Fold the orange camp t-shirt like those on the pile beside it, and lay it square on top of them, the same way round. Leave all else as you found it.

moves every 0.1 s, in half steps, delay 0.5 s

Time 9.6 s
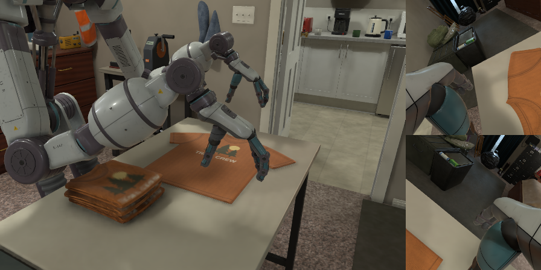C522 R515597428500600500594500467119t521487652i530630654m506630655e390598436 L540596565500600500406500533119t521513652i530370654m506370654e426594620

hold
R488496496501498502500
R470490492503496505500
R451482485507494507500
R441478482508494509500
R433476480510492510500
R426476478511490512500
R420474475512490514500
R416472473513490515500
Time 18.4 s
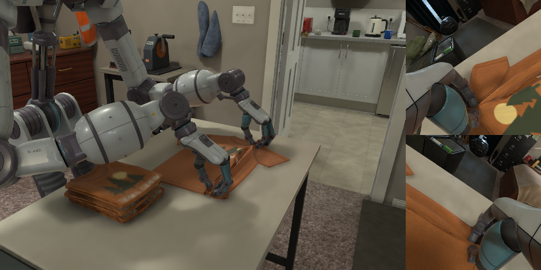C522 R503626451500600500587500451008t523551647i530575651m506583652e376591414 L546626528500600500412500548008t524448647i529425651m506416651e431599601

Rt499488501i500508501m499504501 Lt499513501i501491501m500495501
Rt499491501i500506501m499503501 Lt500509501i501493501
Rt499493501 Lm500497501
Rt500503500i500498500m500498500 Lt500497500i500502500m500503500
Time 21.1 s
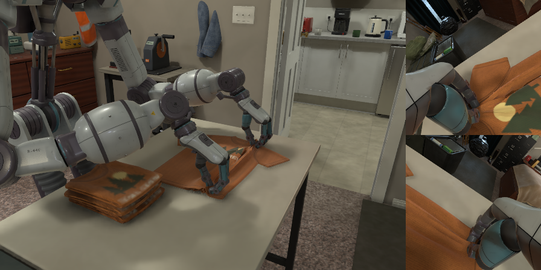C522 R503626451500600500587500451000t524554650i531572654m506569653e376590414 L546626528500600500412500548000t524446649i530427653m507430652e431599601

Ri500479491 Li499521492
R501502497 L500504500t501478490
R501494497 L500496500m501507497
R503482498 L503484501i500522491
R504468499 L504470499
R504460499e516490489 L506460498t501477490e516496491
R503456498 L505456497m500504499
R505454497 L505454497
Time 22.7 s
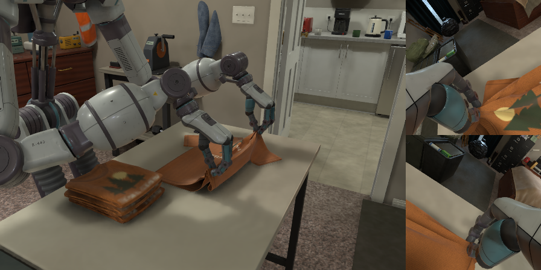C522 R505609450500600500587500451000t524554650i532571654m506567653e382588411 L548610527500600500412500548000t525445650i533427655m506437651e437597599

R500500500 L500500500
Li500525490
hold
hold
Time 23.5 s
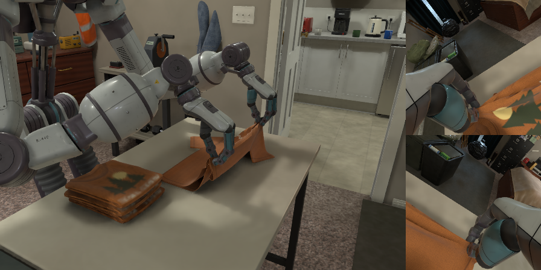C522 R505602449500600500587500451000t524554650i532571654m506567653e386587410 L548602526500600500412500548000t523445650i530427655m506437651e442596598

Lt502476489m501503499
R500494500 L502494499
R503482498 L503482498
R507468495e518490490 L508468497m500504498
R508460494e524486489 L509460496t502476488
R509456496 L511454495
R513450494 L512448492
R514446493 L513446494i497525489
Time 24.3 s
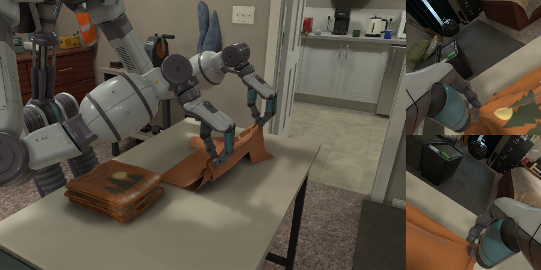C522 R505602449500600500587500451000t524554650i532571654m506567653e386587410 L548602526500600500412500548000t523444650i532427655m506438651e442596598

R516442491 L516444491
R518442490 L519440492i496525490
R521442488 L521438488
R524440486 L523438487
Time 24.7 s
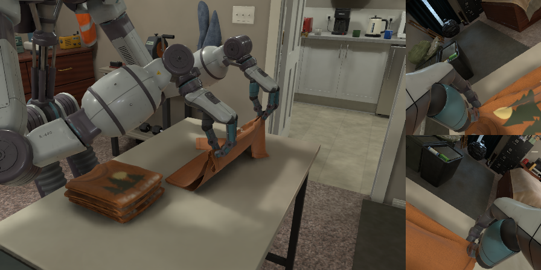C522 R507594448500600500587500451000t524554650i532571654m506567653e391585409 L550595525500600500412500548000t523444650i532427655m506440650e447594597

R526438485 L524440486t504476489i500526489
R528440484e545470488 L527442486
R528442484 L529444485
R529444482 L532444483
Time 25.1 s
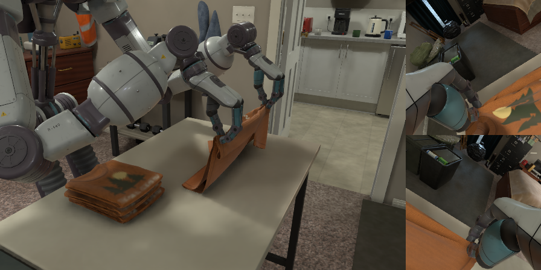C522 R509585447500600500587500451000t524554650i532571654m506567653e398582408 L553585524500600500412500548000t523444650i534428655m506440650e455590594

R531446481 L534446482
R534450482 L534450482m500503499
R534454482 L534454482
R532458480 L535456481
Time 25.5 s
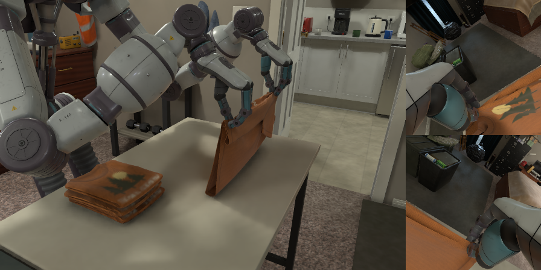C522 R514573444500600500587500451000t524554650i532571654m506567653e407577407 L557573522500600500412500548000t522443650i530426656m506440650e465585590

R534460479 L535460481i498527489
R534464482 L534464482t503476489
R534470482 L532468483
R530472484 L530470484t504476488
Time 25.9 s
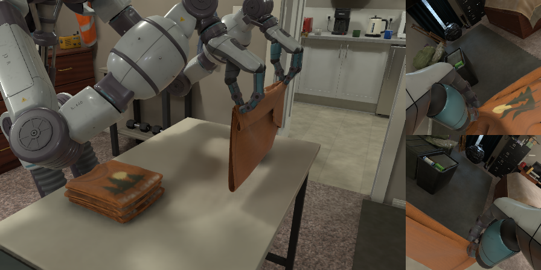C522 R521560440500600500587500451000t524554650i532571654m506567653e416571406 L564561518499600500412499548000t522443650i531427656m506440650e474578585

R529476485 L529476485t504476488m501504498
R526478485 L527480486i496525489
R523484487 L524484489
R515488490 L516490491
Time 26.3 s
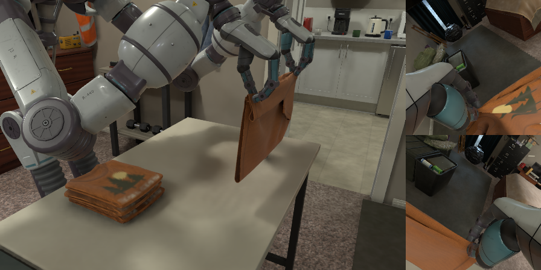C522 R528552436499600500587501451000t524554650i532571654m506567653e423566406 L571553514499600500412499548000t522443650i533429656m506440651e482572580

R507494495 L507494495i493522490
R502498499
hold
L500500500i491518492
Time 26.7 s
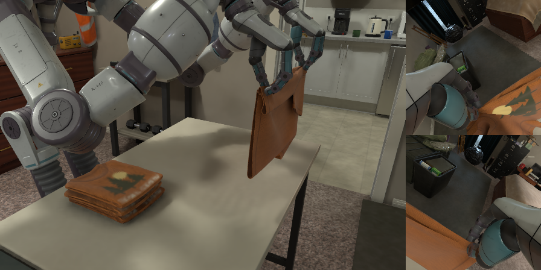C522 R534547433499600500587501451000t524554650i532571654m506567653e428561406 L577547511499600500412499548000t522442650i534430655m506440651e487566576

hold
Li491518491
Li493520490
Li495522490
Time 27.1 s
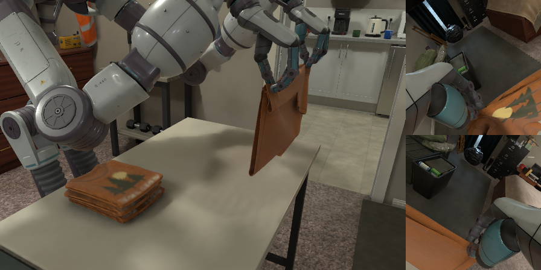C522 R536546432500600500587500451000t524554650i532571654m506567653e429560406 L579546510499600500412499548000t523440650i538434654m507439651e488564575

Li500525489
hold
hold
hold
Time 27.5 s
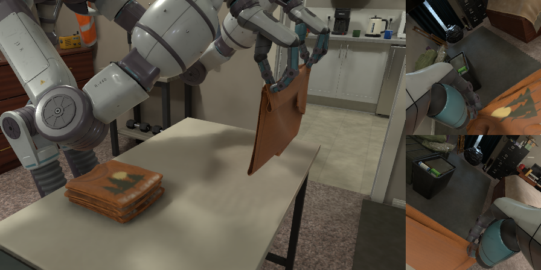C522 R536546432500600500587500451000t524554650i532571654m506567653e429560406 L579546510500600500412500548000t521439649i533432655m506438651e488564575

hold
hold
hold
hold
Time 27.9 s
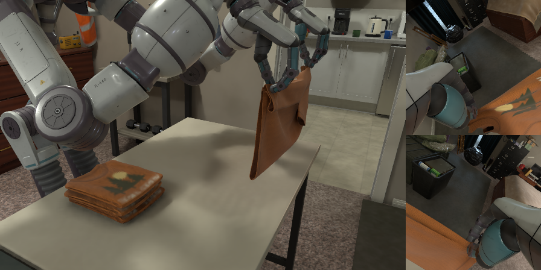C522 R536546432500600500587500451000t524554650i532571654m506567653e429560406 L579546510500600500412500548000t521439649i524428655m506439652e488564575

hold
hold
hold
hold
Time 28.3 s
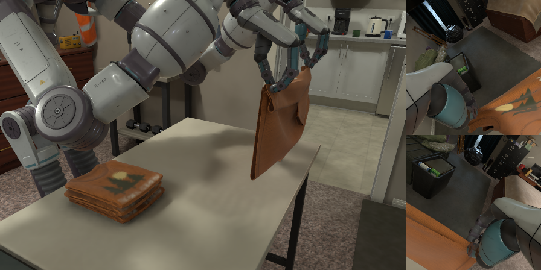C522 R536546432500600500587500451000t524554650i532571654m506567653e429560406 L579546510500600500412500548000t521439649i526428656m506439652e488564575

hold
hold
hold
hold
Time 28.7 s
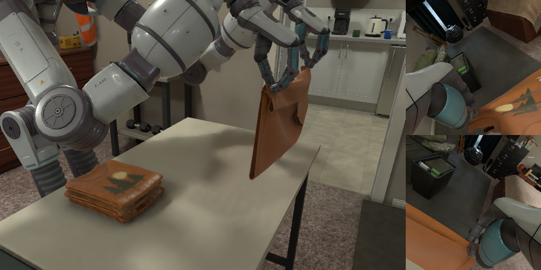C522 R536546432500600500587500451000t524554650i532571654m506567653e429560406 L579546510500600500412500548000t521439649i526428656m506439652e488564575

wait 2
R498504501 L498504501
R498508501 L498508501
R497512502499500498500 L497510502499500498500
R494510502 L495510503
R492512503498500497500 L491514504499500498500
R491514504 L489516505499500498500
R487518506498500497500 L487518506499500496500
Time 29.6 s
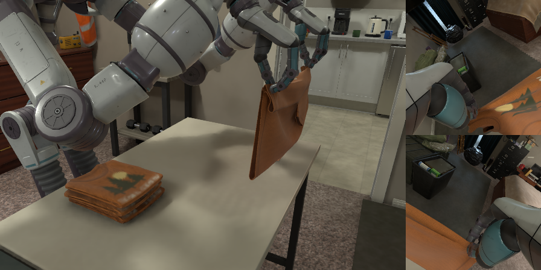C522 R536546432500600500587500451000t524554650i532571654m506567653e429560406 L579547510500600500412500548000t521439649i526428656m506439652e488565575

R486522507 L488520508499500496500e478524508
R482524510498500497500e475514493 L484524509498500497500
R481524511499500496500 L481526511498500497500
R477526513498500494500 L477526513497500495500
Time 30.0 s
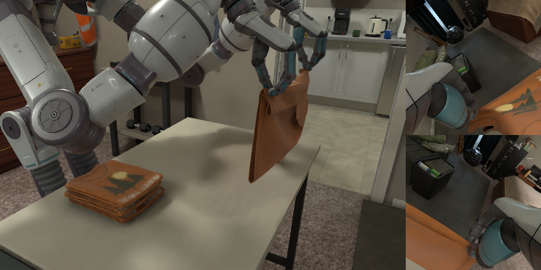C522 R535549433501600499587498451000t524554650i532571654m506567653e427562406 L578549510501600499412501548000t521439649i526428656m506439652e486567576

R474528515497500495500 L474528515497500495500
R471532518495500493500 L472530516495500493500
R468532517495500493500 L469532519497500492500
R465538519495500493500 L465538519497500492500
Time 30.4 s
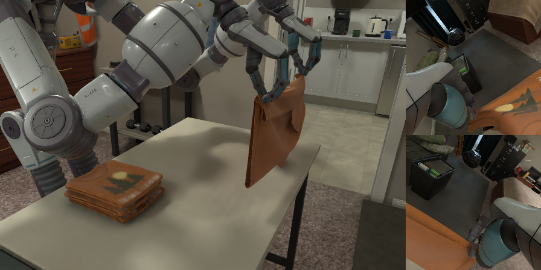C522 R532553434503600498587496451000t524554650i532571654m506567653e423565406 L575553512503600498413504548000t521439649i526428656m506439652e482571578

R462538519495500493500 L460538520495500493500
R460540523496500491500 L459540521494500492500
R455542523496500491500 L455542523494500492500
R453544527496500491500 L452544526496500491500
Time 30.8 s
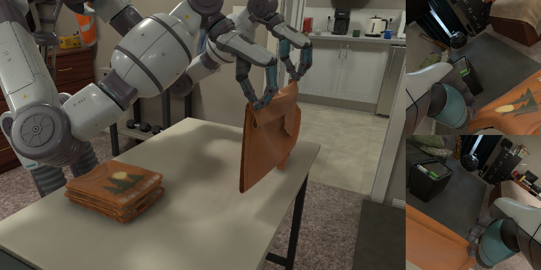C522 R527559437508600496587491452000t524554650i532571654m506567653e416569405 L570559515508600495413509548000t521439649i526428656m506439652e475578582

R453544527494500492500e440524498 L453544527496500491500
R452546528493500490500 L450546527496500491500
R449548528493500490500 L450548530493500490500
R446552530496500491500 L446550530493500490500
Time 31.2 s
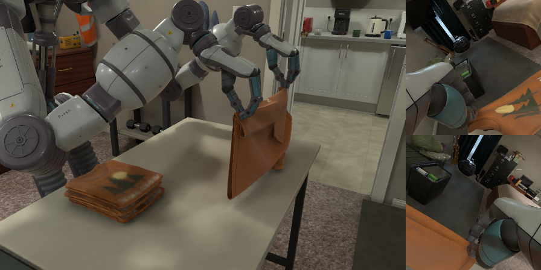C522 R519567441514599493586484452000t524554650i532571654m506567653e407575405 L563567519513599492413515548000t521439649i526428656m506439652e464586589

R446550530493500490500 L446550530493500490500e398530536
R447550532493500490500 L446550530495500489500e397524534
R446552530493500490500 L448554531496500491500e396520535
R446552530496500491500 L447554532496500491500
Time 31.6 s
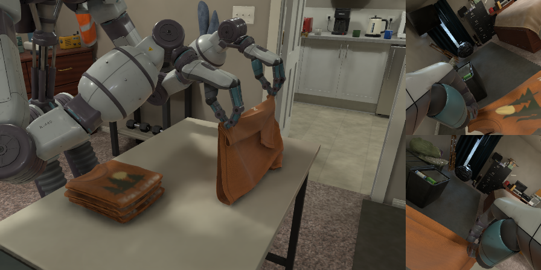C522 R510575446520597489585477453000t524554650i532570654m506567653e394580405 L553575524520597489415523547000t521439649i526428656m506439652e448593596

R446552530496500491500e429510505 L446554530493500490500
R446552530494500492500e433508505 L446552530493500490500
R447552529493500490500e434508506 L448550531494500492500
R450552527494500492500e436508510 L450552527497500492500
